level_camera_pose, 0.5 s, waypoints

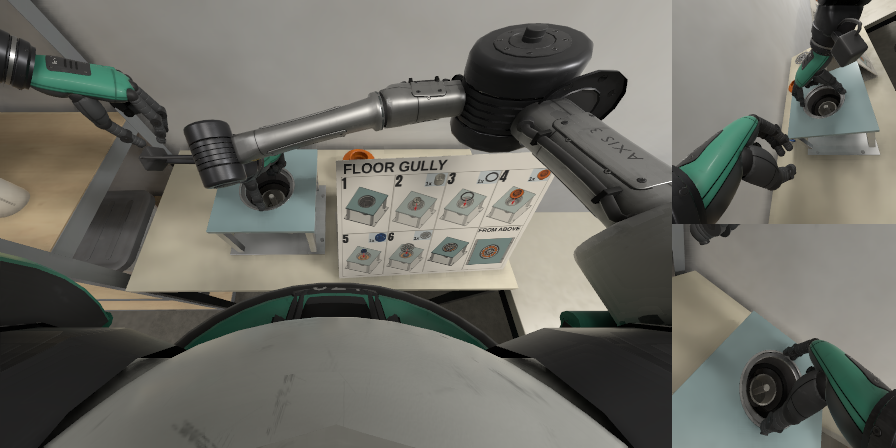R -155 399 292, 0 100 0, 0 0 100, 96, tips 15 -11 123, 24 105 124, 6 106 125, -10 40 66, -22 39 59. L -341 299 319, 0 100 0, -87 0 -49, 18, tips 15 -30 125, 24 -63 125, 7 -63 126, -10 -40 66, -22 -39 59. Base. Head 0 62. Camera 572, 0 90 43, 100 0 0
R461600323500600500500500600096t500500500i500500500m500500500r500500500l500500500 L415575330500600500413500451018t500500500i500500500m500500500r500500500l500500500 B500500500 E500500

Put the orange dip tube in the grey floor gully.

R468590333500600500516500599069t500517501i499483501m500483500l500500499 Li500499500 E500499
